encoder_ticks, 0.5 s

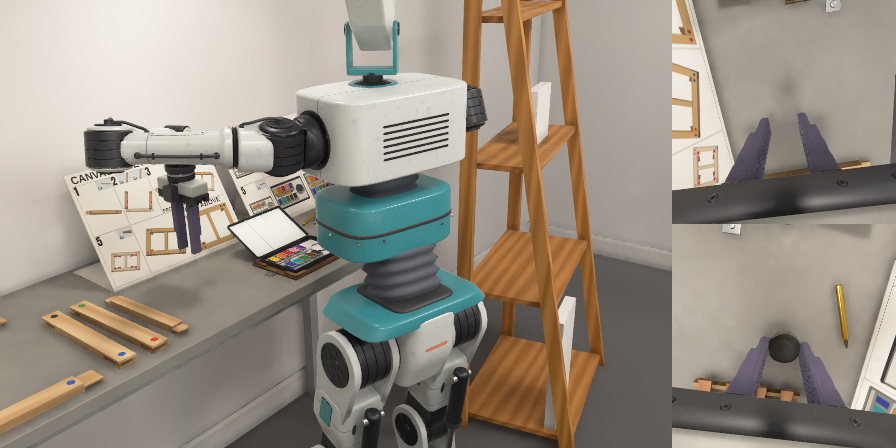R joints 70 38 -76 82 -105 90 -63, 529 -231 57, 0 0 -100, 97 26 0, 42. L joints 100 65 -110 116 -91 79 -25, 399 301 107, 0 0 -100, -97 -25 0, 38. Torso joints 400. Base. Camera -1095 903 745, 77 -53 -35, -58 -82 -4
2850,2482,1184,2980,851,3066,1332,42,3189,2792,801,3371,1015,2945,1762,38,400,0,0,2048

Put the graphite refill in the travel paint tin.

2835,2439,1170,3173,833,3109,1561,37,3189,2792,801,3372,1015,2945,1762,38,400,0,0,2048
